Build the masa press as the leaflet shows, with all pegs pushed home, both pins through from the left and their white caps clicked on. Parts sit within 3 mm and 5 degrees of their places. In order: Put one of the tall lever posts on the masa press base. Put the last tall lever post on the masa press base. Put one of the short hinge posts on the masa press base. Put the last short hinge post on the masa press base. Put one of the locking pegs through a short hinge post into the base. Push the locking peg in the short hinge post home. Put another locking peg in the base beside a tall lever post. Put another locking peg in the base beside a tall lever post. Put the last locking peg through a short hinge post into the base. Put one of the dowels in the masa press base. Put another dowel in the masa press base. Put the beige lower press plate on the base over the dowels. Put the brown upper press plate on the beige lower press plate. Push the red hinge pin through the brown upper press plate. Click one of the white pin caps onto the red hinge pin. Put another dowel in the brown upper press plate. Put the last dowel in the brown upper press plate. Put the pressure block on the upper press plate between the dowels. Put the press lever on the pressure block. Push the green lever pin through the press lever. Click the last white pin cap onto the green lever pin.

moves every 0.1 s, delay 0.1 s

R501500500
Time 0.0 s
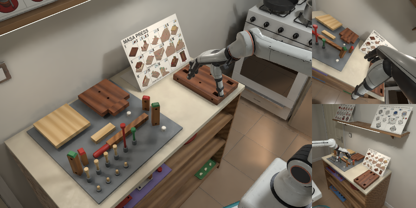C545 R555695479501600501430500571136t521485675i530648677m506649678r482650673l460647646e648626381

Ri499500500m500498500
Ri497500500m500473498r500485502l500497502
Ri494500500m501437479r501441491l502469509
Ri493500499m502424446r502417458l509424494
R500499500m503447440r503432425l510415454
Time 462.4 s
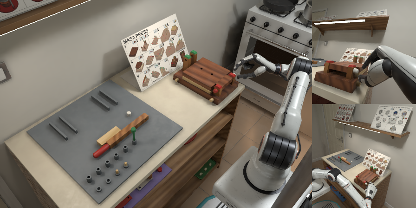C545 R617745562414552494452426546014t521542677i522591678m509562603r485557593l469556583e651678480

R504478501498503492500l501499501
R506471501497505489500r500500501l501499501
R505469500496506487500
R503473499494507486500
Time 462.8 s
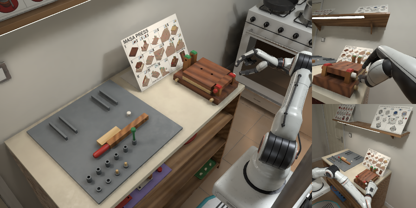C545 R620736563421562497446434552014t521542677i522591678m509562605r485557594l470555584e649665473

R500479498493508485500
R497483496492509486500
R495485494492509486500
R494487494492509486500
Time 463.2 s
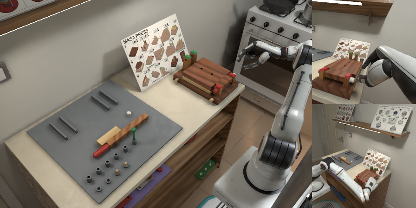C545 R620729562435576497442453566014t521542677i522591678m509562605r486557594l470555584e642650463

R494487494491508486500
R495487494491509486500
R496487494492509486500
R495487495492508486500
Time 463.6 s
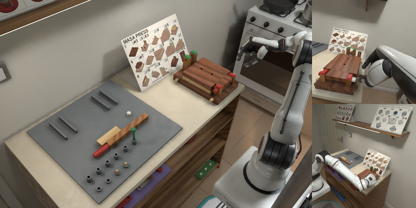C545 R619724560451587493444474579014t521542677i522591678m509562605r486557594l470555584e634640453

R495487495491508486500
R495488495491509486500
R495488495492509487500
R494488495492509487500
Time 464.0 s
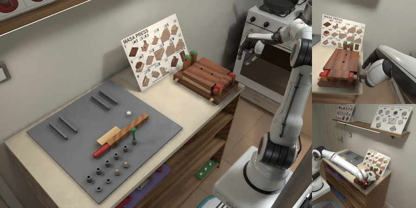C545 R618719558467593486452497588014t521542677i522591678m509562605r486557594l470555584e627634445

R493490495492510487500
R491493494494511489500
R490496492496513490500
R489498490497515491500
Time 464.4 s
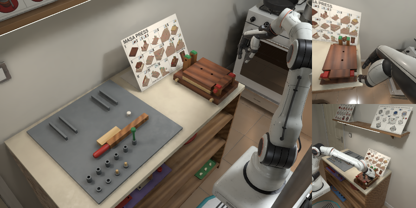C545 R616716555480596480469514594014t521542677i522591678m509562605r486557594l470555584e621631439

R488499490498515493500
R486501490499516493500
R486501490499517493500
R487500490499517493500
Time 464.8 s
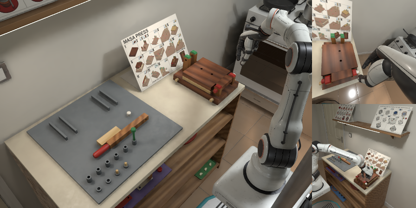C545 R610717551486597481494519598014t521542677i522591678m509562605r486557594l470555584e617628430

R487501490499516493500
R487502490499516492500
R487502490499516493500
R486503490500517493500
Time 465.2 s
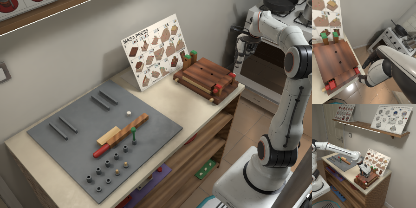C545 R605717547491598483521519596014t521542677i522591678m509562605r486557594l470555584e614627424

R488506490501517493500
R489508491502517493500
R490510491503517494500
R490511490504516494500
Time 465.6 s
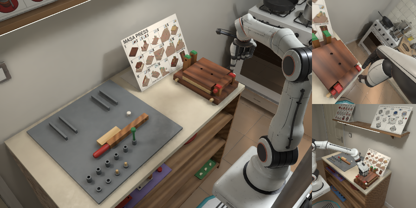C545 R600720544496599487546513588014t521542677i522591678m509562605r486557594l470555584e612626422

R490512490504516494500
R490511492503515495500
R492511494502513496500
R495508495502509497500
